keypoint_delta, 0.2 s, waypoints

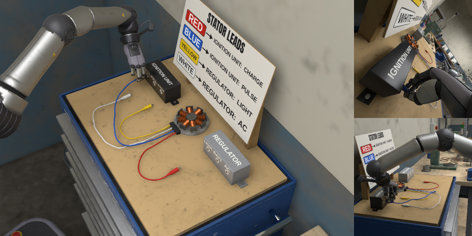R -127 1025 1210, -3 100 -2, 31 -1 -95, 4, tips 12 30 105, 20 46 105, 5 47 105, -8 36 47. Base. Camera 1067, 0 71 70, 100 0 0

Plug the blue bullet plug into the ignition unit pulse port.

R502500502501500496499500504t502521492i499491496m499491496r500499501 B500500500
